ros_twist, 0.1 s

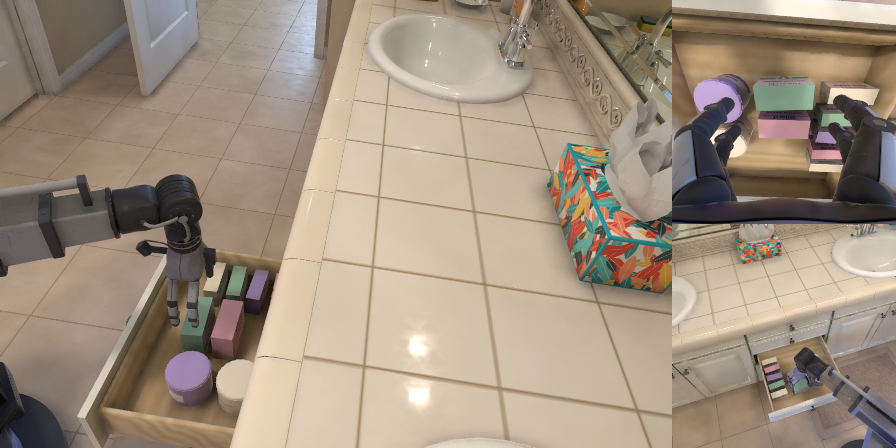R 210 577 148, 0 0 -100, -77 64 0, 110, tips 18 -63 147, 18 63 146, -18 63 147, -18 -63 147. Camera 822 367 930, -54 51 -67, 61 78 10

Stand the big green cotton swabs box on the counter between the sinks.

twist: {linear: {x: 0.000, y: -0.002, z: -0.108}, angular: {x: 0.00, y: 0.00, z: 0.00}}
gripper: {position: 0.111}
thumb: {thumb_x: 0.000, thumb_y: 0.000, thumb_z: 0.000}
index: {index_x: 0.000, index_y: 0.000, index_z: 0.000}
middle: {middle_x: 0.000, middle_y: 0.000, middle_z: 0.000}
ring: {ring_x: 0.000, ring_y: 0.000, ring_z: 0.000}
